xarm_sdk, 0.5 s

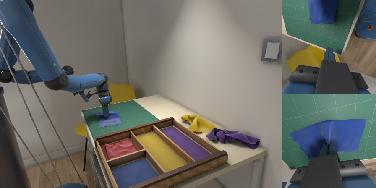R 414 70 822, 0 0 -100, -1 -100 0, 10. L 330 253 877, 38 0 -93, -93 1 -38, 0. Base. Camera 195 -1021 1286, 37 88 -31, 91 -41 -7
right.set_servo_cartesian([414.0, 69.9, 821.9, -179.9, 0.1, -0.7])
right.set_gripper_position(92)
left.set_servo_cartesian([329.9, 253.0, 877.2, -157.7, 0.0, -90.5])
left.set_gripper_position(0)
base.move(0.0, 0.0, 0.0)

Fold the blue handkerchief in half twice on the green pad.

right.set_servo_cartesian([415.7, 71.2, 856.1, -180.0, 0.1, -0.7])
right.set_gripper_position(46)
left.set_servo_cartesian([329.9, 252.9, 877.4, -157.5, 0.0, -90.5])
base.move(0.1, 0.1, 0.0)
